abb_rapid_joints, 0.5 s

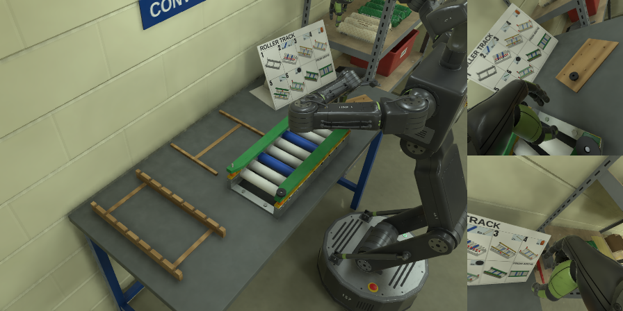R joints 111 42 -90 90 -112 101 -98, 563 -265 352, 0 0 -100, 77 -64 0, 34, tips 15 13 124, 15 81 126, 6 44 74, -10 40 66, -21 39 60. L joints 83 36 -95 132 49 -67 60, 358 15 141, -1 1 -100, -72 69 1, 47, tips 15 -16 125, 24 -77 125, 6 -78 125, -10 -40 66, -21 -39 59. Torso joints 472. Base. Camera -158 1306 1156, 45 -55 -70, -77 -63 0
T_ROB_R: MoveAbsJ [110.6,41.8,-90.4,90.4,-112.1,100.6,-97.7], vmax, fine, tool0;
T_ROB_R: g_MoveTo 34.3;
T_ROB_R: Set_thumb [15.4,12.9,124.4];
T_ROB_R: Set_index [15.4,80.6,125.8];
T_ROB_R: Set_middle [6.4,43.8,74.2];
T_ROB_R: Set_ring [-9.6,40.2,65.9];
T_ROB_R: Set_little [-21.1,38.9,59.6];
T_ROB_L: MoveAbsJ [83.0,36.0,-94.6,132.2,48.8,-66.8,60.4], vmax, fine, tool0;
T_ROB_L: g_MoveTo 46.6;
T_ROB_L: Set_thumb [15.5,-15.8,124.5];
T_ROB_L: Set_index [23.6,-77.2,125.2];
T_ROB_L: Set_middle [6.4,-77.5,125.4];
T_ROB_L: Set_ring [-9.8,-40.2,65.9];
T_ROB_L: Set_little [-21.4,-38.8,59.5];
Set_torso [472.0];
Set_base [0.0,0.0,0.0];

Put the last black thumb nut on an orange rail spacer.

T_ROB_R: MoveAbsJ [110.6,41.8,-90.4,90.6,-112.1,100.6,-97.6], vmax, fine, tool0;
T_ROB_R: g_MoveTo 34.2;
T_ROB_R: Set_thumb [15.4,13.1,124.4];
T_ROB_R: Set_index [15.4,80.4,125.8];
T_ROB_R: Set_middle [6.4,44.0,73.6];
T_ROB_R: Set_ring [-9.7,39.9,65.1];
T_ROB_R: Set_little [-20.7,39.3,59.7];
T_ROB_L: MoveAbsJ [75.9,1.3,-94.9,108.5,37.8,-92.6,93.7], vmax, fine, tool0;
T_ROB_L: g_MoveTo 46.5;
T_ROB_L: Set_thumb [16.2,-15.4,124.4];
T_ROB_L: Set_index [23.9,-78.1,125.1];
T_ROB_L: Set_middle [6.5,-78.1,125.3];
T_ROB_L: Set_ring [-9.9,-40.3,65.5];
T_ROB_L: Set_little [-21.3,-38.7,59.6];
Set_base [0.0,0.1,0.0];
